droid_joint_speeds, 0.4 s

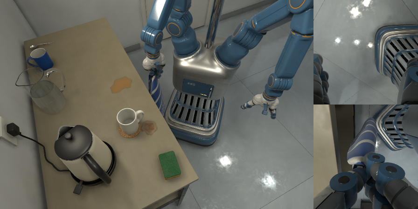R joints -76 26 -87 132 10 44 -152, 328 -209 858, -1 1 -100, -71 70 1, 0, tips 0 -3 116, 20 6 119, -20 6 119. L joints -2 21 -35 137 -19 16 77, 290 330 722, 0 0 -100, 0 -100 0, 115, tips 0 72 116, 15 -71 117, -15 -71 117. Torso joints 16. Camera 951 52 1584, -51 -22 -83, -33 94 -4

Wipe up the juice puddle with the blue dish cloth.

[0.77, 0.08, 0.59, -0.31, 0.03, -0.06, -0.04, 1.00, 0.000, 0.006, -0.004, 0.000, -0.005, -0.003, 0.000, -0.008, -0.003, 0.00, 0.00, 0.00, 0.01, 0.00, -0.01, 0.00, 0.00, 0.000, 0.000, 0.000, 0.000, 0.000, 0.000, 0.000, 0.000, 0.000, 0.001]
